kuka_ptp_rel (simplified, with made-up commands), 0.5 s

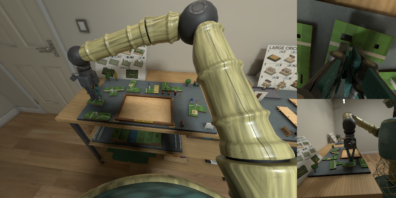R joints 119 3 68 90 -59 -72 7, 667 233 84, 1 0 -100, 94 -33 1, 6. Torso joints 505. Base. Head -7 42. Camera 133 -10 510, 74 -9 -67, -12 -99 0

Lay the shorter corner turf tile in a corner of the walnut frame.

PTP_REL {A1 7.60, A2 7.29, A3 -8.45, A4 9.16, A5 4.98, A6 5.79, A7 38.55}
GRIP(0.0)
SET_torso({t1 1.4})
